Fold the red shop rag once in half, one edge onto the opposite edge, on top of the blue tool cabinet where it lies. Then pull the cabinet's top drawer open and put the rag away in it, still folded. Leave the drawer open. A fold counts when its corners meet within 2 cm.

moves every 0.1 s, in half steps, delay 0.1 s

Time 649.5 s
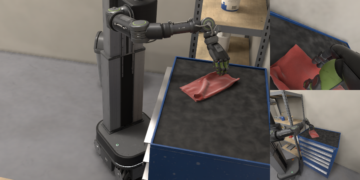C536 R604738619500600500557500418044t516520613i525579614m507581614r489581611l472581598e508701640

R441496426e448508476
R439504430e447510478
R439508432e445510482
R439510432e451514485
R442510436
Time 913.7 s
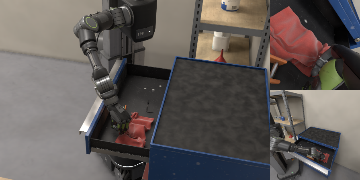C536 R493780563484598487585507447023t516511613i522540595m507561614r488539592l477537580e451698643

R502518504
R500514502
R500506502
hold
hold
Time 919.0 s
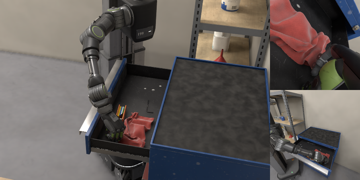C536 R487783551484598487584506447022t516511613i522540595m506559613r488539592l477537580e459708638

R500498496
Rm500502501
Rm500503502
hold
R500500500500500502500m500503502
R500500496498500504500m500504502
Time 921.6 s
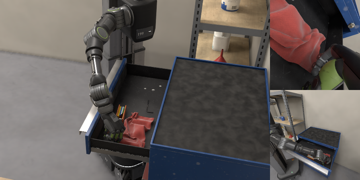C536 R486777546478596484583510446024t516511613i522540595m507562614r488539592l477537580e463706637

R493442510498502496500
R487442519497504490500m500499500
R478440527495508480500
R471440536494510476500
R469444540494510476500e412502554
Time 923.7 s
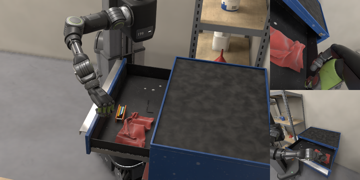C536 R477756557499598478576486437010t516523614i524559608m505540602r490533579l478534571e436704654

Ri500508503m500499497r500500496l500501497
Ri500506502m500498496r500501496l500501497
Ri500505501m500498496r500501496l500501497
Ri500504501m500499496r500501497l500501497
Rt500501500i500503501m500499496r500501496l500501497
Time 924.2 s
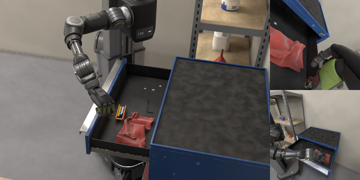C536 R477756557499598478576486437015t516522614i524569611m506537595r490534573l478535566e436704654

R504500500500506500500i500502501m500499496l500501497
R510502497502512502500i500502501m500499496r499501497l500501497
R519506491502520504500i500503501m500499496r499501497l500501497
R525510484504528506500i500503501m500500496r499502497l499501497
R527514482504534506500i501504501m500500496r500502497l499501497
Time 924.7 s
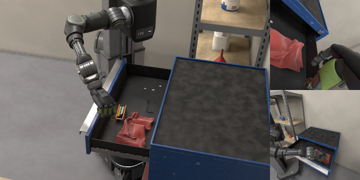C536 R480758555494598480568489428016t516523614i524573613m506536589r489535568l477537562e439699652

R527516480504536506500i501504501m500500497r500502497l499501497
R523520480504534506500i501505500m500500496r500502497l500501497
R523526480504532504500i500506500m500500496r500502497l500502497
R521532479502528504500m500500496r500502497l500502498
R521536479500526502500m500500496r500502497l499502498
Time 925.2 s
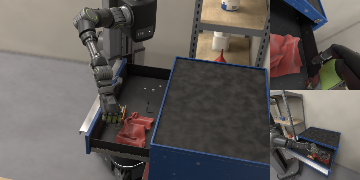C536 R486764549485598486546495411019t516523614i525580614m506536583r489538563l476539557e454689644

R517538479500526502500m500501496r500502497l499502498
R519538479502526502500m500501496r499502497l499502498
R517534481502524502500m500501496r499502498l499502498
R515528485500520502500m500501496r499502498
R511518493498514502500m500501496r500503498
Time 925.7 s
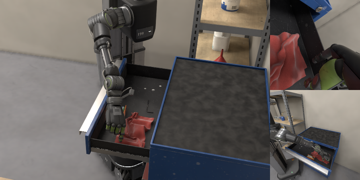C536 R489773544481598491527497404021t516523614i525582614m506537577r488542559l474542554e470691638

R506508498m500501496
Rm500501497
R498498502500500500500m500502497
Rm500502497
R500498502m500502497
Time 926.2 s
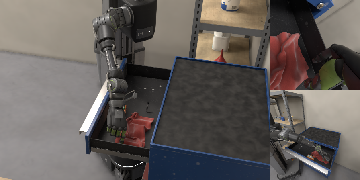C536 R490774544481598492524497403022t516523614i525582614m506540572r488544558l474542554e473692637

Rm500502497
R500506502m500502497
R500518500502500500500m500502497
R500524500m500502497
R498522498502502500500m500502497
R500518500m500502497
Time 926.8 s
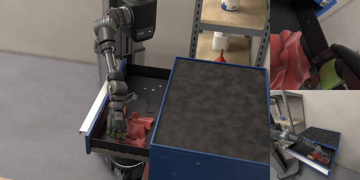C536 R490778543481598493524498403023t516523614i525582614m506543566r488544558l474542554e473695636

R502516502m500502497
R502512502m500502498
R500512502m500502498
R500506502
hold
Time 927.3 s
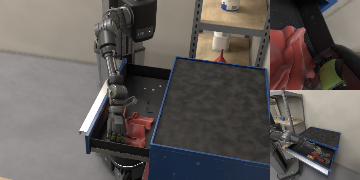C536 R490782543481598493524498403025t516523614i525582614m506546563r488544558l474542554e474697635

hold
hold
R500500502502504502500t500501499
R500500502502508502500
R500500502
Rt501500500
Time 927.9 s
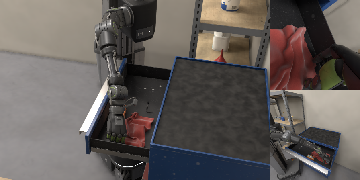C536 R490782543479598495521499402024t516524613i525582614m506547562r488544558l474542554e476698635

R500498502500500500500
Rt501499501
Rt500499501
hold
Rt500498500i501490500
R500500502t500499500
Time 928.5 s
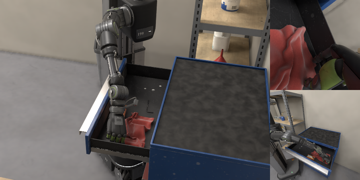C536 R490782543479598495520499402024t516524613i525582614m506547562r488544558l474542554e476698635

Rt500498500
Ri500493500
Rt499498500i499494500
hold
Rt499499500
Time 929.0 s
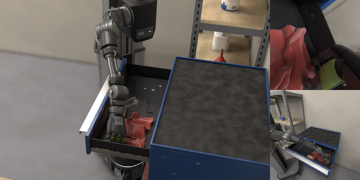C536 R490782543480598495520499402019t516523613i525570614m506547562r488544558l474542554e476698635

hold
Rt501501501
hold
Rt502502501
hold
Rt503501500
Rt503500499
R502500502500502500500t502499498
R502500500500506500500t502498498
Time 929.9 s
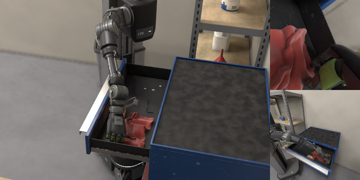C536 R489782543479598495520500402017t517524614i524566613m506547562r488544558l474542554e476698635

R500500500500510500500t500497498
R500498500502516500500t499497499
R498498502502520500500t498500501
R498500502502518500500e508508499
R498500502502514500500
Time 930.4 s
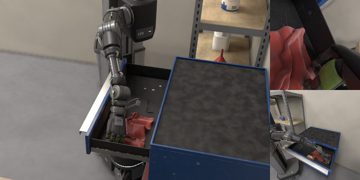C536 R489782543479598499509501400019t517521612i524566613m506547562r488544558l474542554e479699635

Rt500502501
hold
hold
Ri501502500
Ri501496499
Ri501495499
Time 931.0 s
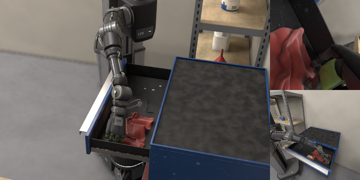C536 R489782543479598501504502400017t516523613i525566613m506547562r488544558l474542554e479699635

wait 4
Rt500499499
Rt500497500
Rt500496500
Rt500495501
Rt501497501
Rt501500501
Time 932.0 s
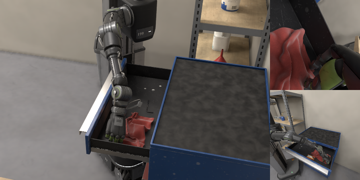C536 R489782543479598501505502400016t516520614i525559612m506547562r488544558l474542554e479699635

Rt502503501
Rt502504501
R502498502494500500500t501505501
R502498502488498499500
R504498504482496501500t501504499
R502498506480496501500t501502499
R499508510480496501500t501500498
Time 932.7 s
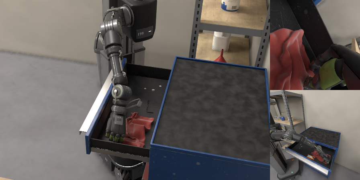C536 R489782543479597493506494400014t516523615i525559612m506547562r488544558l474542554e483695636

R495506508480498499500t501499497
R485510511482500499500t501498497e662550531
R496500502480498499500t501495498e659588543
R508494495478494498500t500491501
R514490495478492498500t500495502
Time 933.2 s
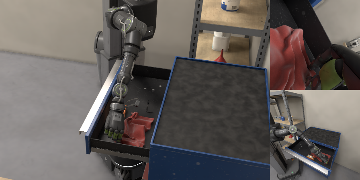C536 R488781545480595478508479403013t517524610i525559612m506547562r488544558l474542554e513704643

R508492501480494499500t502506501
R506494504482496499500t503513500
R504496502t503513500
Rt500502502
Rt498494502
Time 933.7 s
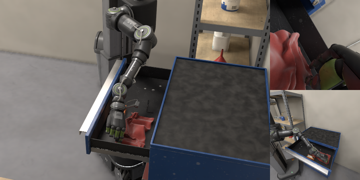C536 R490780544482592465511467406005t519532612i525559612m506547562r488544558l474542554e520712647

Rt498492501
Rt498494500
R502498502t499494500
Rt498492500
Rt498489500
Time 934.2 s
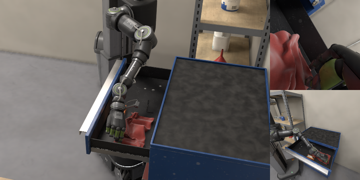C536 R490780544482592465511467406012t516525613i525559612m506547562r488544558l474542554e520712647

R500496504t498488500
R500492504t499492501e504504502
R500486502t501499501
R500478502t503507501
R502468502502498500500t503510500
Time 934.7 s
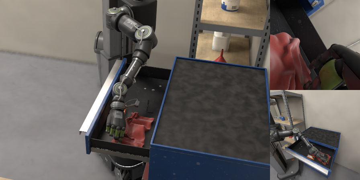C536 R489779544482592465511467406021t515516614i525559612m506547562r488544558l474542554e520711647

R502458504506498500500t501507500
R498450506510496501500t500503499
R491448513514494501500
R486452523516490501500
R482456535518486501500t499499500
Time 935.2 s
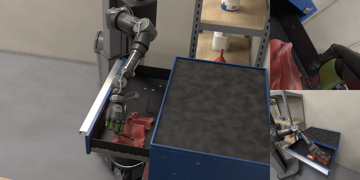C536 R489769546483594472515474405013t517524613i525559612m506547562r488544558l474542554e517697647

R479460543518484501500i500501500
R477462547518484499500e491460507
R477464545516486499500e493466508
R479468539514488499500
R484476531512490501500
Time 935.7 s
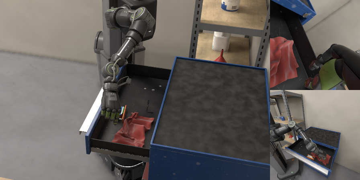C536 R484760555485597483527487404013t516523613i525557611m506547562r488544558l474542554e514687649

R491486517508494501500
R497492508
hold
hold
Rt500493500m500499504r499498504l500498503
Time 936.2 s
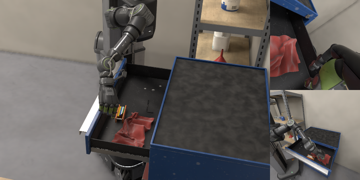C536 R482757558486598487530491405013t516523613i525557611m506547562r488544558l474542554e514685649

Rt500480500m499501507r498500507
Rt501480501m499501507
Rt501484500m499502507r499500506l501499503
Rt500489499m500502507r500499504l501499502
Rm500501506l501499502
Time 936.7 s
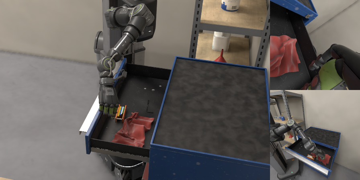C536 R482757558486598487530491405034t517502614i525557611m505548572r487543566l475540558e514685649

Rm500501505r500498503l501498502
Rm500500504r500498503l501498502
Rm500499504r500498503l501499502
Ri500503501m500499504r500499503l501499503
Rm500499504r500499504l501499503
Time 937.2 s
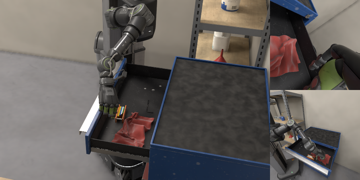C536 R482757558486598487530491405038t516498613i525558612m505547579r487540571l476538561e514685649

Rm500499504l501499503
Rm500499503r500499503l501499503
R504502498500496500500m500499504r500499503l501499503
R507510492502490502500m500500504r500499503l501499503
R513524483506482502500m500500504r500499503l501499503
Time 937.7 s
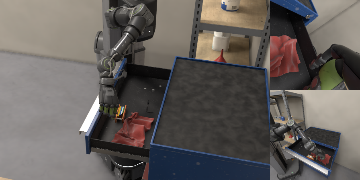C536 R483758558486598487533492406039t516498613i525560612m505546585r487539576l477536566e513686648

R518534475510476505500m500500504r500499503l500500503
R522542469512470505500m500500504r500499504l500500503
R522544467510466505500m500500504r500500504
R522544467510466505500m500500504r500500504
R522542469510468505500m500501504r501500504
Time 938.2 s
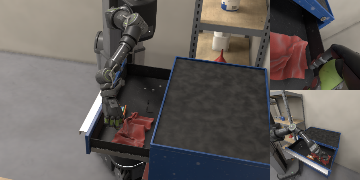C536 R487769550485598492555502416039t516498613i525560612m505546591r487538582l477536570e505696640

R520536475508474503500m500501504r501500504
R515526483506480502500m501501504r500500504
R509514491502488500500m501501504r500501504
R504504496500494500500m500501504r500501504
Rm500501504r500501504
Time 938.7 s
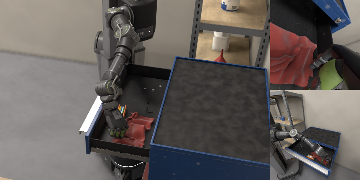C536 R490775546484599495567507426040t516498613i525560612m505548598r487539588l477536570e497706636

Rm500502504r500501504
Rm500502504r500501504
R502498502m500502504r500501504
R502504504m500502503r500501503
R502510504m500502503r500501502
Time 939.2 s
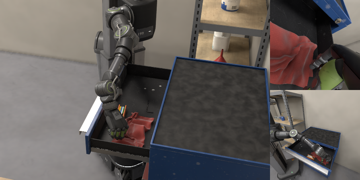C536 R490775546484599494567507426041t516498613i525560612m505551604r488540594l477536570e497706636

R500516504m500502503
R500516502m500502503
R500516502m501502503
R500514502m501502503
R502512502m501503503
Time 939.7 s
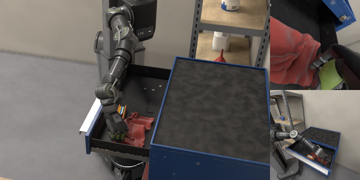C536 R490779546484599494567507426043t516498613i525560612m506554608r488541595l477536570e497708635

R502512502m500503503
R502512502m500503503
R500510504m500503503
R500506504m500503502
Rm500503502
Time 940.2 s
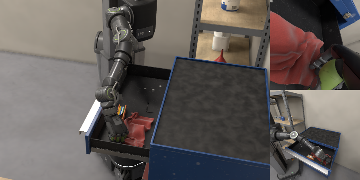C536 R490782546484599494567507426045t516498613i525560612m506558613r488541595l477536570e496710635

hold
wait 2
R501502508
R503502514
R505502518
R505502520
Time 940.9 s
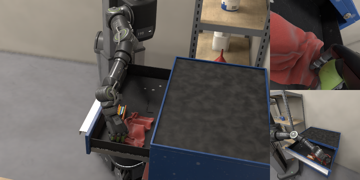C536 R491782547484599494567506426046t516498613i525560612m506560614r488541595l477536570e498708636

R505502520
R505502520
R505502518
R505500518
hold
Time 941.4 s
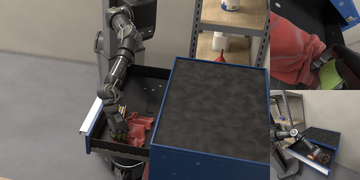C536 R492782551484599494567506426046t516498613i525560612m506560614r488541595l477536570e502705637

hold
R502502504
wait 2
R500496506
R499492510
R499490510
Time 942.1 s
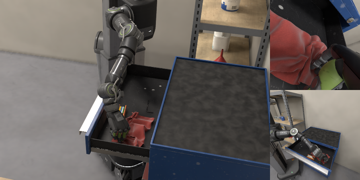C536 R492782552484599494567507426046t516498613i525560612m506560614r488541595l477536570e503704638

R499488512
R497488512
R497490514
R497494514
R497496516
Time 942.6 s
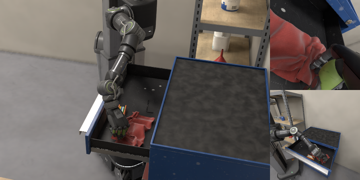C536 R491780555484599494567507426046t516498613i525561612m506560614r488541595l477536570e505701639

R495496516
R497496514
R497500514
R499504512
R497506510
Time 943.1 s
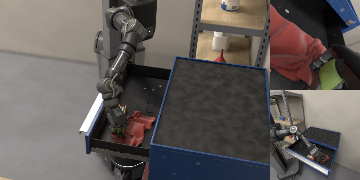C536 R490780558484599494567507426046t516498613i525561612m506560614r488541595l477536570e506699640

R499506508
R497508510
R499508510
hold
hold
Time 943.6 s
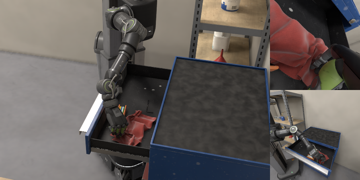C536 R490782559484599494567507426046t516498613i525560612m506560614r488541595l477536570e506699640

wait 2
R500492502
R500484502
R500476502
R500472502
R500460502
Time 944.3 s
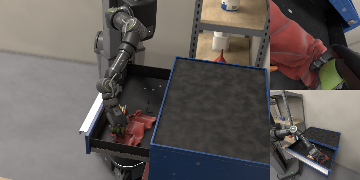C536 R490780559484599494567507426046t516498613i525560612m506560614r488541595l477536570e507697640

R500450504
R491444507498500498500
R481446509496500496500
R469452514492498493500
R463456515493498491500
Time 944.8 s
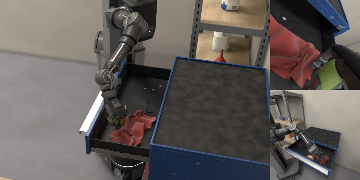C536 R488768560486599493567504426046t516498613i525560612m506560614r488541595l477536570e506690642

R463462517493498491500
R467468516492498493500
R479480511
hold
Rt497494499
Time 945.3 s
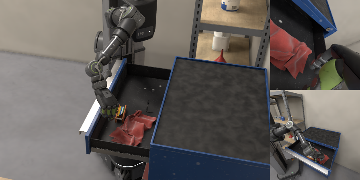C536 R481761562491599486568496427043t518502614i525560612m506560614r488541595l477536570e503685643

Rt496493499
R498498504t495494499
Rt494506499i500499500m500499500
Rt490511498
Rt488510498
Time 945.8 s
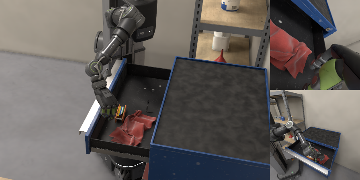C536 R481761563491599487568496427040t515504614i525560612m506560614r488541595l477536570e503685643

Rt492506498
Rt502501500
R502498502t507499501
Rt508499501
hold
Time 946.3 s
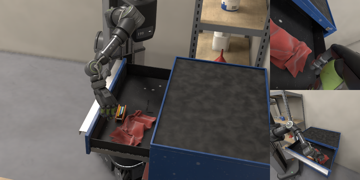C536 R480761563491599487568497427032t511511613i525560612m506560614r488541595l477536570e503685643

hold
hold
R508512497502496500500
R517524489504492500500
R523536484506488500500
R525538482506486500500
